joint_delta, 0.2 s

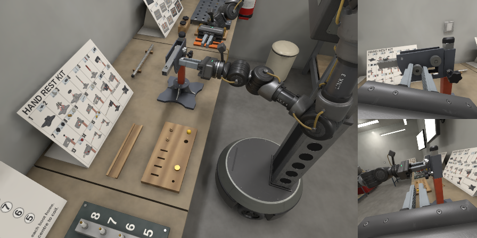R joints 52 33 -104 85 15 37 -126, 468 -9 226, 1 100 0, 100 -1 1, 10. L joints -12 6 -28 114 28 -9 -25, 508 171 251, 100 -1 0, -1 -94 -34, 24. Torso joints 940. Base. Camera 295 856 771, 20 -61 -77, -95 -33 1

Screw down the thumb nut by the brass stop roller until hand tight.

R500500500501500500500501 L501501498498502505484493 B500500500
